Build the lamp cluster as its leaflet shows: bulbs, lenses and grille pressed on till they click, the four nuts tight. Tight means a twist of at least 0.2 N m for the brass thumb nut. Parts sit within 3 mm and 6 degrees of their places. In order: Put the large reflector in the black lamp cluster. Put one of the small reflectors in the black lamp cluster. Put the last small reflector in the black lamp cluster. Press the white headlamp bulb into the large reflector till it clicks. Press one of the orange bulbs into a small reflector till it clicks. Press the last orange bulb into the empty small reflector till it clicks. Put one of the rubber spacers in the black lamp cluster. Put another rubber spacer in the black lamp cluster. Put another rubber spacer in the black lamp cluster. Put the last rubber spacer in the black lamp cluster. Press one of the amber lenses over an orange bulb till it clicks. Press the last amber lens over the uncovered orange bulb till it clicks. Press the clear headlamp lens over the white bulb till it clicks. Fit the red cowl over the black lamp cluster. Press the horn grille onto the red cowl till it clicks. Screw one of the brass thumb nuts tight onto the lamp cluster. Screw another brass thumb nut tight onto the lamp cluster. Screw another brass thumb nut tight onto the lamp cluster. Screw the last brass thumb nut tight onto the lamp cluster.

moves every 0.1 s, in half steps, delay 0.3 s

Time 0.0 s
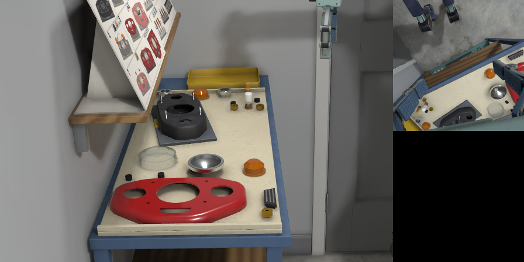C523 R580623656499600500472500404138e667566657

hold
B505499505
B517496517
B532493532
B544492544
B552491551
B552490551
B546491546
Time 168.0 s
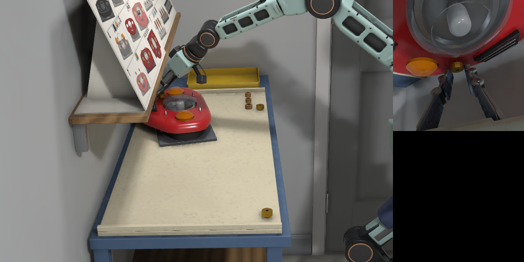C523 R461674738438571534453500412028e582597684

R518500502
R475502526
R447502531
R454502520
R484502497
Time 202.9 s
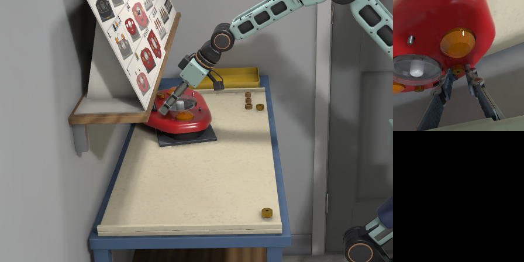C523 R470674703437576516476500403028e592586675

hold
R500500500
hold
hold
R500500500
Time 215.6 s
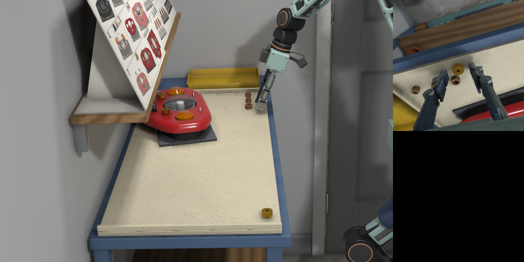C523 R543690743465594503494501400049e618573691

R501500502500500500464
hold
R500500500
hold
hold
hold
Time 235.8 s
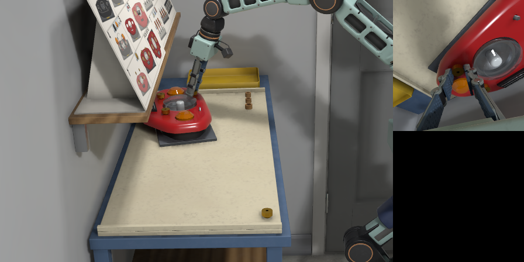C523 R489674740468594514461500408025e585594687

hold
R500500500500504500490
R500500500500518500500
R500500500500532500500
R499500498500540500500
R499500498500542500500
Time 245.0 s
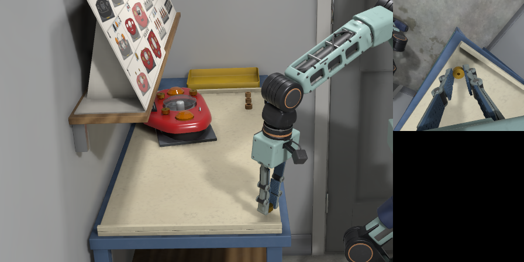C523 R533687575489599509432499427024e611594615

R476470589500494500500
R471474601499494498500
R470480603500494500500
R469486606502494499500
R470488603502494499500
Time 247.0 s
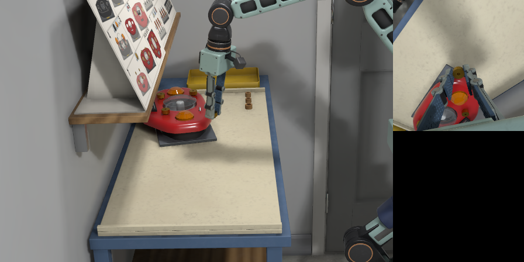C523 R503667677487599507448499415024e598582656

R475510593501494502500
R480522566
R488528534501498502500
R496518512503498501500
hold
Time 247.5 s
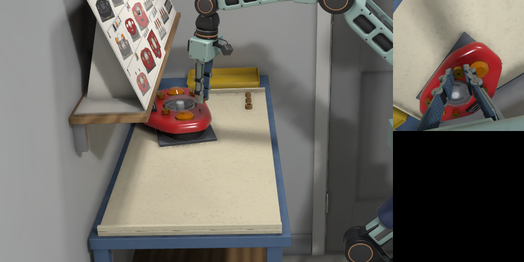C523 R496666702487599507452500412024e587589669

hold
hold
R500510500
R500516500
R497514499
hold
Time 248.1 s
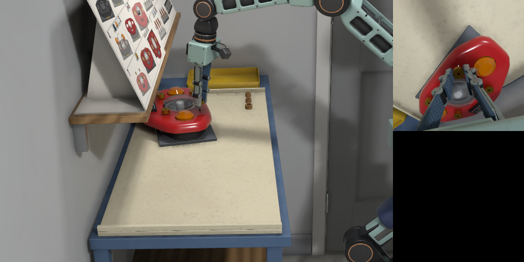C523 R495670706487599507453500412024e585591671

R500500500
hold
hold
R500504500
R500508500500502500500
R500508500500516500500
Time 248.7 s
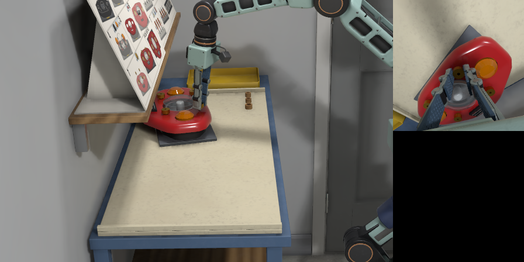C523 R495673706487599507453500412024e585592671

R499502498500532500500
R499502498500538500500
R499502498500536500515
R499502498500524500504
R501504497
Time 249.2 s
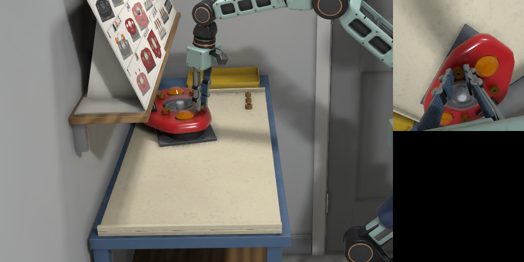C523 R495674706488599509440500420024e584593670

R510502486500498500500
R517502477500492500500
R518500485
R511500502
R483500531
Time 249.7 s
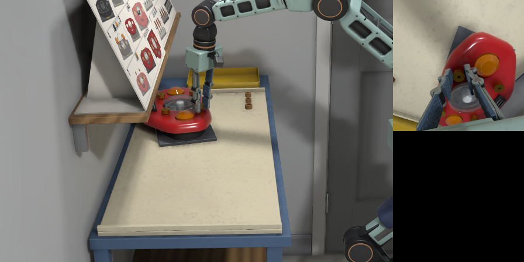C523 R496674704490599510430500428028e584593667

R459500546
R460502533500500500500
R482502502
R515500469e516484473
R542500456e539458459
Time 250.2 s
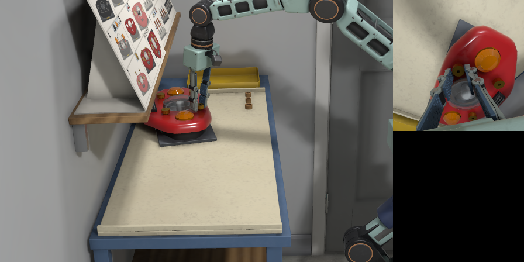C523 R493674708489599510432500427028e582595670

R540498467
R518498496
R485500531
R458500544
R460502533
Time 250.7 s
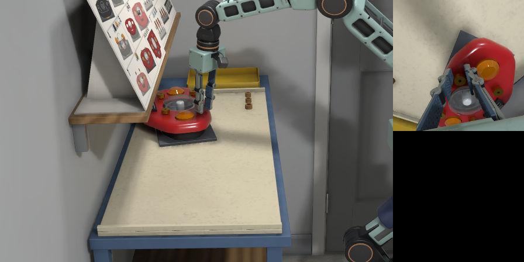C523 R498674703489599510432500427028e586591666

R482502502
R517498469
R542500456
R540498467
R518498498
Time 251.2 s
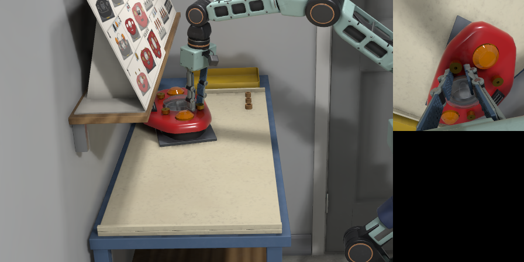C523 R491675708489599510432500427029e580598670

R483500531
R458502544
R462502530
R482502502
R515498469
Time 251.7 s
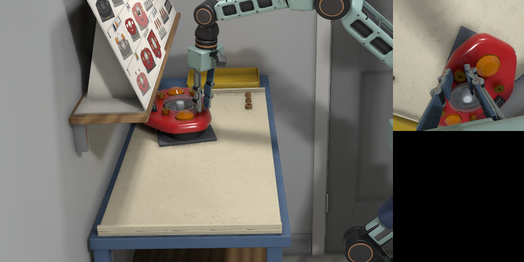C523 R495674707489599510432499427028e584592667

R542500456
R540498469
R520498495
R483500529
R458502544
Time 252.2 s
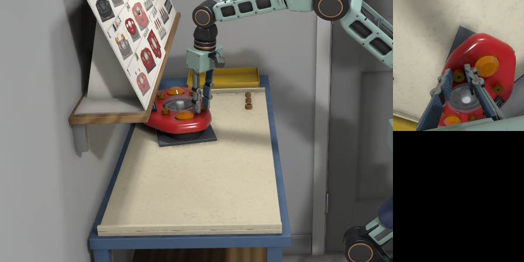C523 R495675705489599510432500427028e584593667

R460502531
R484502501
R517500469
R542500456
R538498470
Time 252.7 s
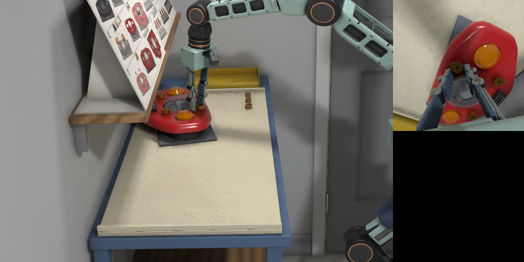C523 R491674709489599510432500427028e580597671

R518498498
R484500529
R458500544
R460502531
R482502502
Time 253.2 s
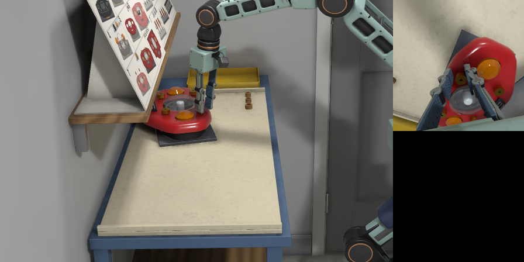C523 R497674704489599510432500427028e586591666

R516500467
R542500456
R538498470e534466469
R518498496
R483500529
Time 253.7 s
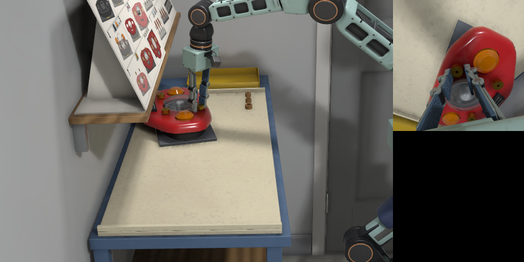C523 R494675706489599510432500427028e581596669

R459500546
R462502532
R484502501
R515500469
R541500454
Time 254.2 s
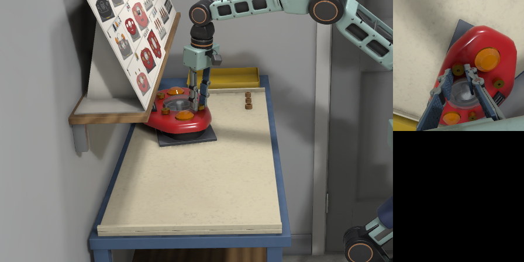C523 R492674709489599509432500427028e581596669

R540500467
R518498498
R483500531
R458500544
R460502533
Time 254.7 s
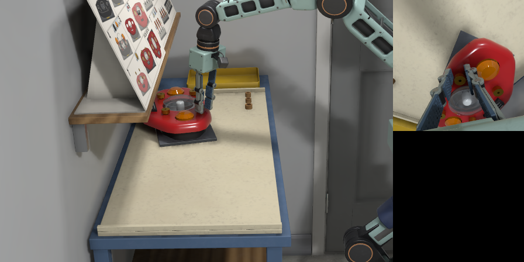C523 R498675703489599510432499427028e586591665

R480502505
R505500484
R523500480
R520500485
hold
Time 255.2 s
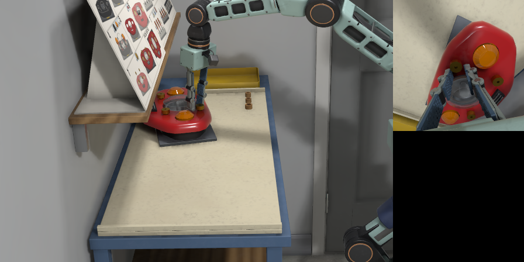C523 R491674709489599510432500427028e580598670

R501500502
R501500502
R503500497
R510500486
R517500475
